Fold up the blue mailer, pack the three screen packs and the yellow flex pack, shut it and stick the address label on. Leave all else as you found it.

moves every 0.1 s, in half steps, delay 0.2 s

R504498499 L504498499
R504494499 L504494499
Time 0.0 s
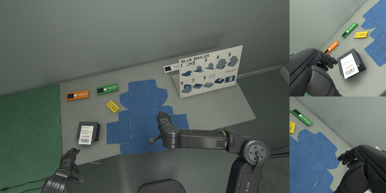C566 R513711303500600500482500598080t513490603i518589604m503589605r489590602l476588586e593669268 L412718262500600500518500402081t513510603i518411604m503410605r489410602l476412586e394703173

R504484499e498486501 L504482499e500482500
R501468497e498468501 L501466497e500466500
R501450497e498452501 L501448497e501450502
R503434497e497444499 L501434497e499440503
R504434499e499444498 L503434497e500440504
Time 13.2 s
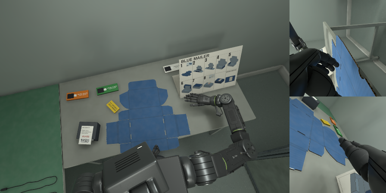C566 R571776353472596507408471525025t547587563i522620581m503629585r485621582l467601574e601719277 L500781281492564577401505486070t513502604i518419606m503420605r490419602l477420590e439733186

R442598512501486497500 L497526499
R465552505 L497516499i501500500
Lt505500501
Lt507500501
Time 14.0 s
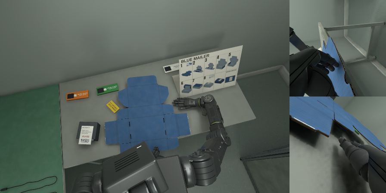C566 R561794356473596505405472516025t547587563i522620581m503629585r485621582l467602574e587727287 L500786280491564576401504485070t507502604i517419605m503420605r490419602l477420590e440734187

R498500501 Lt512500501i501501500
Rl500500499 Lt513500501
Lt514500501
hold
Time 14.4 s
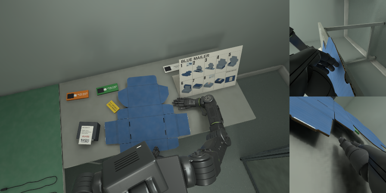C566 R561794356473596505405472516025t547587563i522620581m503629585r485621582l467602574e587727287 L500785281491564576401504485070t508502604i518419605m503420605r490419602l477420590e440734188

Rl500502497 Lt515500500i499500500
Lt515500500
Lt516500500
R497498499
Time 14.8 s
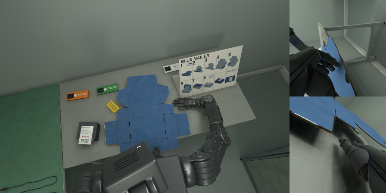C566 R561794356473596505405472516025t547587563i522620581m503629585r485621582l467601575e587727288 L499785281491564576401504485070t509502604i518420605m503420605r490419602l477420590e440734188

Lt516499500
Lt517499500
hold
hold
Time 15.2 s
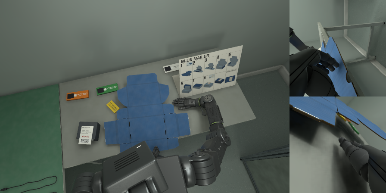C566 R560794356473596505405472516025t547587563i522620581m503629585r485621582l467601574e587727287 L499785281491564576401504485070t511502604i517420605m503420605r490419602l477420590e440734188

hold
hold
hold
hold
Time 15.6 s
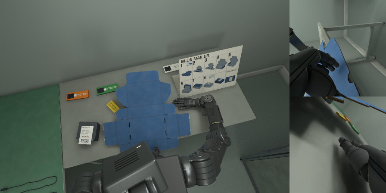C566 R560794356473596505405472516025t547587563i522620581m503629585r485621582l467601574e587727287 L499786281491564576401504485071t521503604i517420605m503420605r490419602l477420590e440734188

R454498508501494502500 Lt504499500
R409500519501490502500 Lt502499500
R372498536500490500500 Lt501498500
R363496550 Lt499498501
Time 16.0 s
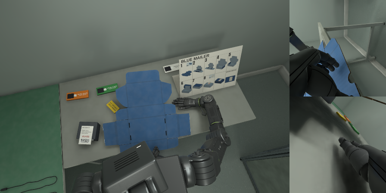C566 R555795357472596504405472514025t547587563i522620581m503629585r485621582l467602574e584728289 L499786281491564576401504485071t522503604i517420605m503420605r490419602l477420590e440734188

R363494557500504500500 Lt497498501
R371494554501512502500e434504539 L498496505t496498501
R407496537501512504500 L499468518t495498500
Rl499500500 L499440539502498499500t493498500e520506507
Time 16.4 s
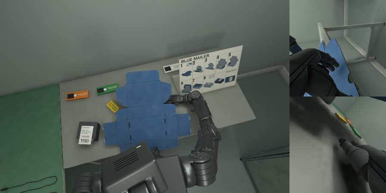C566 R533794366472596504405472514025t547587563i522620581m503629585r485621582l467602573e573730296 L499786280491565576401505485070t521502605i517420605m503420605r490419602l477420590e440734188

R481498507503504501500 L501442577504494499500t492498500
Rl500500499 L501462610504488500500t495501500
Rl500501498 L503482632506486500500t498501499
Rl500500499 L503494632506484500500
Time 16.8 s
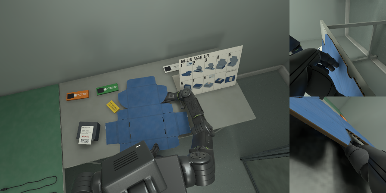C566 R527794368471596505406471517025t547587563i522620581m503629585r485621582l466602574e570730298 L499779289490564576402505483068t513500605i517420605m503420605r490419602l477420590e444737192

Rl500499500 L502516596
Rl500502497 L499536552t500501500
L498546516
L496540501
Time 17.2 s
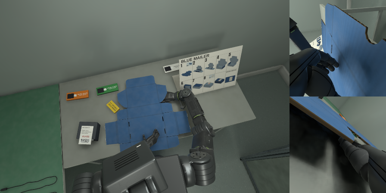C566 R527794369471596506406471517025t547587563i522620581m503629585r485621582l467600576e570730298 L500779308484562577403505476069t512501604i517420605m503420605r490419602l477420590e451743205

R499498496 L497526499t501500500
R496496500 L497518499t503500500
R485482506501494508500l499502497 L498514501498500501500t506500501
R473464509501486514500 Lt507500501
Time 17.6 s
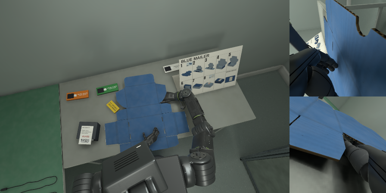C566 R527794368471596506406471517025t547587563i522620581m503629585r485621582l467601574e570730298 L500784309484561578403506475070t508502604i514420605m503420605r490419602l477420590e451744206

R477440490501476514500 Lt509500501i505499500
R488420464500468511500t499501499 Lt510499501i506499501
R503410436499464498500e578480475 Lt512498501
R510410416500462489500t500501498e601462473 Lt513498501i507499501
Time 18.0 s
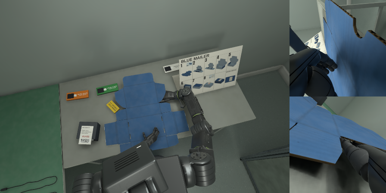C566 R524788368465593504407464509025t545587564i522620581m503629585r485621582l467601574e571729299 L500784310484561578403506475071t507503604i513420605m503420605r490419602l477420590e451744206

R514424400500464483500t501501498e608454468 L499512496t514498501i508500500
R513440387498470484500 Lt515498501i509500500
R513468381496476489500t504501497 Lt516498501
R509494378496482495500 Lt517497501i510500501
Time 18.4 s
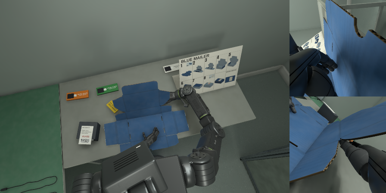C566 R525775355471596499405471490025t542587565i522620581m503629585r485621582l467601574e587723293 L500783310484560578403506475071t507503604i513419605m503420605r490419602l477420590e451743206

R511530382t507500497 Lt515497500i508502501
R510550395 Lt515497500
R507544426 Lt515497500i508503500
R504522468t507498498 Lt515497500
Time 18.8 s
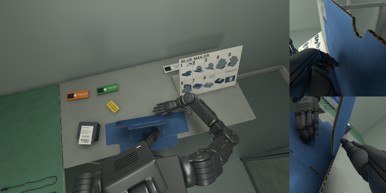C566 R527775336475597496405474482023t544589562i522620581m503629585r485621582l467601574e597722282 L500783310484561578403506475072t511503604i517418605m503419605r490419602l477420590e451744206

R500486526500498500500t505498500 Lt515496500i507504500
R503460577t507497500 Lt516496501i507504501
R513460613501502502500t505497502e462492571
R531478626500508504500e460484578 Lt516495501i506505501
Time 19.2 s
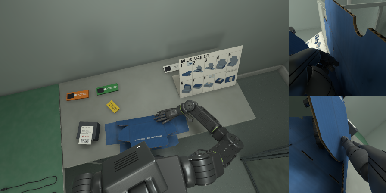C566 R528777332474596495405474481023t548589559i522620581m503629585r485621582l467602574e596722282 L500783310484561578403506475072t511503604i518418605m503419605r490419602l477420590e451744206

R559508610499516509500e467486558 Li506505501
R587528584500524511500t499499502e481492533 Lt516495500
R614532547500530511500t499499502l500500499e507496497 Li505505501
R630526519501536508500t498500502e533492470 Li505506501
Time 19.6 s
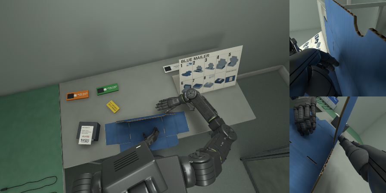C566 R536776352470595495406469488025t550587561i522620581m503629585r485621582l467602573e590720293 L500783310484561578403506475072t512503605i519418605m503419605r490419602l477420590e451743206

R642512495501540504500t497501501
R640502483503540501500t497501500l500502497 Lt517494500
R599496484502528499500
R555496491 Li505507501
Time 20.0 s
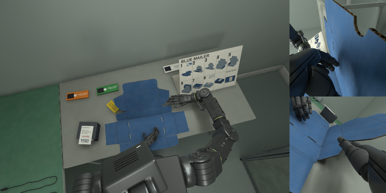C566 R555779354465594501406465505025t548586563i522620581m503629585r485621582l467600575e597718286 L500783310484561578403506475072t512503604i518418605m503419605r490419602l477420590e451744206

Lt517493500
R504498500499502498500 Li504507502
hold
Li504508502
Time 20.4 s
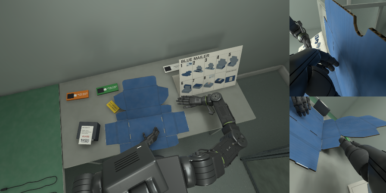C566 R565778353466594505407466514025t546587563i522620581m503629585r485621582l467601574e600717283 L500783310484561578403506475072t512503604i518418605m503419605r490419602l477420590e451744206

Lt518493500i504508501
Rt503499501i500499502m501499501l500500499
Rt516484510i499492509m500494506r500499502 Lt518492500i504508501
Rt518460525i497484515m500485513r501491509l501500500
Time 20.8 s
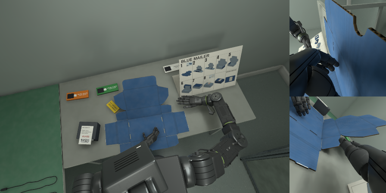C566 R565778353466594505407466514025t547587563i522621581m503629585r485621582l467601574e601717283 L500783310484561578403506476072t512503604i518418606m503419605r490419602l477420590e451744207

Rt500436537i496476518m500472517r503483514l504496504 Li504509501
Rt464423534i497477514m500472514r503479515l506494506 Lt518491500
Rt454437519i498483509m500479508r503479511l507492507
Rt463462505m500487503r502484507 Lt519491500
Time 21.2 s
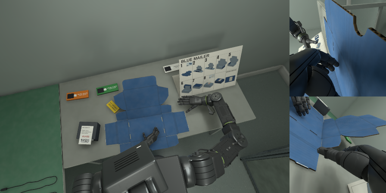C566 R565778353466594505407466514059t554529599i519598600m503603603r488606595l471596580e601717283 L500783310484561578403506476072t512503604i518418605m503419605r490419602l477420590e451744207

Rt483481498l503495504
Rt490493498m500496500l501496503 Lt519490500i503510501
R489498504494508511500t494506500i500494501m500493500r500493500l501493504
R473494513480524530500t496511501i500489501m500488500r500488500l501491505
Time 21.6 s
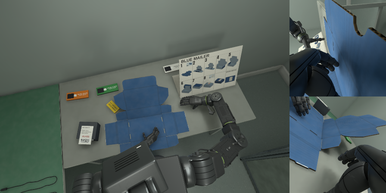C566 R565778353466594505407466514080t517490604i518589604m504591606r490591602l475589585e601717283 L500783310484561578403506476072t512503604i518418605m503419605r490419602l477420590e451744206

R459492521467540548500t498511501i500488501m500489500r500488500l501492504
R451492524460550557500t499511500i500488500m500489500r500488500l501494503 Lt520489500
R448492525459552559500t499500500i500499500m500501500r500495500l501495502 Li503511501
R447492523458552562500t500509500i500496500m500498500r500495500l500494502
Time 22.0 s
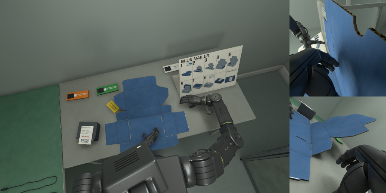C566 R559777356447585500420451536062t513502605i518576606m504578605r490577602l476580590e596721284 L500783310484561578403506476072t512503604i518418605m503419605r490419602l477420590e451744206

R445492524458552562500t500501500m500498500r500498500l500499500
R442492523458554562500t500503500i500496500r500497500l500496501e453556463 Lt520488501
R442494523458554562500t500501500i500497500m500495500e444562451 Li503511501
R442494521458554562500m500495500e434568442
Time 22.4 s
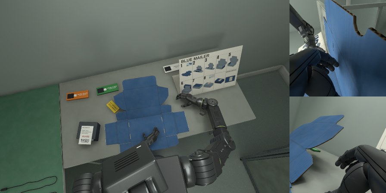C566 R549775360421562501455442568054t512507605i518572605m504575606r490573602l477576591e589729281 L500783310484561578403505476071t512503604i518419605m503419605r490419602l477420590e451744206

R447496519461550552500t501511499i500494499m500497499e442558441
R456502513462542535500t500499500i500499500m500498500e462538444 Lt519488500
R464506508464534519500t500504500i500497500m500497500e487520451
R470510506466530507500t500495500i500503500m500499500
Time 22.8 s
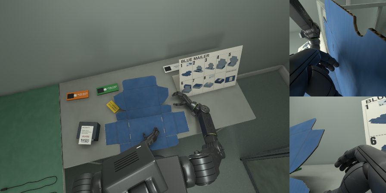C566 R540773364408538514494452588044t513513605i518568605m504571605r490572602l477573592e580738272 L500783310484561578403505475070t512502605i518420605m503419605r490419602l477420590e451744206

R467512504466514507500i500502500 Lt518488500
R462512507466492512500m500501500
R454514508464470517500
R452514509462458519500
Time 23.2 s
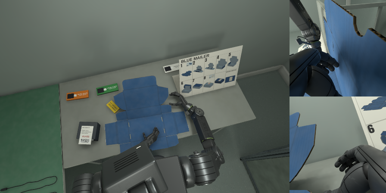C566 R535775364408536515504470595049t513508605i518570605m504570605r490572602l477573592e581739269 L500783310484560578403505475070t512502605i518420605m503419605r490419602l477420590e451744206

R462508496462462519500 Li503510502
R479496474460474518500 Lt517488500
R491484445466486512500
R493474423477494507500 Li503509501
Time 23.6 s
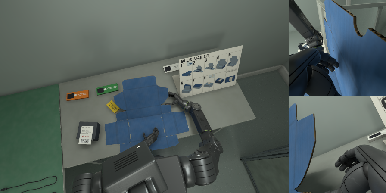C566 R528776363404525490487491599050t513508605i518570605m504570605r490572602l477573592e580736280 L500783309484561578403505476070t512502605i518420606m503419605r490419602l477420590e451744206

R481474410e558488423
R458480411e542492427
R435492423 Lt516488500
R415504437 Li504508501
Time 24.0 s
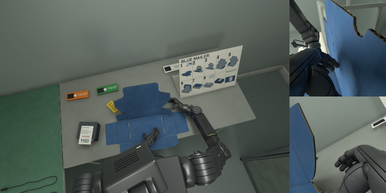C566 R526772350403521485485500599048t511510604i518570605m504570605r490572602l477573592e589734269 L500783309484561578403505476069t512502605i517421606m503419605r490419602l477420590e451744206

R418510457 Lt516489500
R445508477t502498500 Li504507501
Li504507500
hold
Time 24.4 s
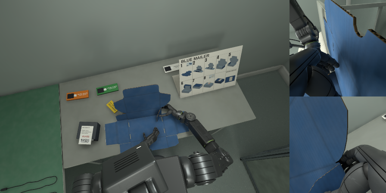C566 R513773342403521485485500599050t513507605i518571605m504570605r490572602l477573592e587736264 L500783309484561578403505475069t512501604i517420606m503419605r490419602l477420590e451744206

hold
hold
R485504500i500497500m500497500r500497500l500498500 Lt515490500
R473506498t499500500i500495500m500495500r500495500l500496500 Li504506501
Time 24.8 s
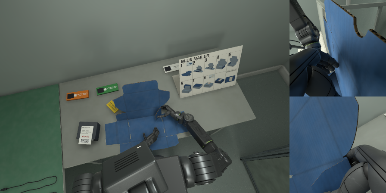C566 R513773341403520485485500599051t513507605i518571605m504570605r490572602l477573592e587736264 L500783309483561578403505475069t512501604i517420605m503419605r490419602l477420590e451744206

R464508497i500495500
R464508495i500501500m500495500r500495500l500497500
R473506496m500495500r500495500l500497500
R484504498m500495500r500495500l500497500
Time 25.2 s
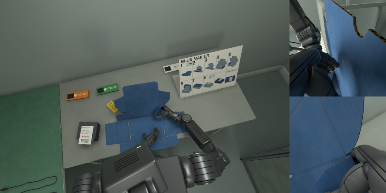C566 R509774341403520485484500599047t513507604i517567605m504565605r490567602l477569592e584738264 L500783309483561578403505475069t512501604i517420605m503419605r490419602l477420590e451744206

Rm500495500r500495500l500497500
Rm500495500r500495500l500497500 Lt515491501
Rm500495500r500495500l500497500 Li505506502
Rm500495500r500495500l500497500
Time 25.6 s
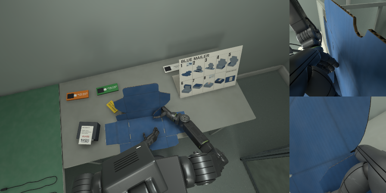C566 R507775341403520485485500599045t512506604i517570605m504559605r490560602l477565592e583738264 L500783309483561578403505475069t512501604i517420605m503419605r490419602l477420590e451744206

Rm500495500r500495500l500496500
Rm500495500r500495500 Lt515492500
Rt500502500i500499500m500499500r499500500l500496500 Li505505500
Rt501515499i500493500m500497499r500502500
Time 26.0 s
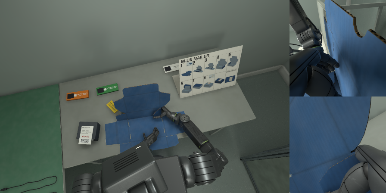C566 R507775341403520485485500599043t512506604i517570605m504554606r490554602l477561592e583738264 L500783309484561578403506475068t512501605i517420606m503419605r490419602l477420590e451744206

Rt500508500i500496500m500499499r500502500l500499500 Lt505493500i501504499m500506500r500506500l500505502
Rt500498500i500502500m500500501r501499500l500502500 Lt502489500i500508500m500511500r500511500l500511502
Rt500491500i500506500m500501500r500499500l500503500 Lt501487500i500512500m500512500r500512500l500512502
Rt500491500i500506500m500502500r500501500l500504500 Lt503487501i502514501m500507500r500506500l500505500
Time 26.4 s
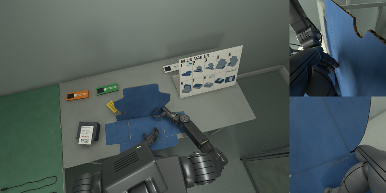C566 R507775341403520485485500599034t513513604i517566605m504554606r490555602l477559592e583738264 L500784309483561578403506475065t510500604i516420605m503425605r490424602l477425592e451744206

Rt500494500i500504500m500503500r500503500l500504500 Lt504494501m500505500r500505500l500502500
Rt500495500i500504500m500504500r500504500l500504500 Lt504496501m500503500
Rt500491500i500509500m500512500r500510500l500512500 Lt504497500r500503500
Rt500489499i500512499m500514499r500516500l500516498
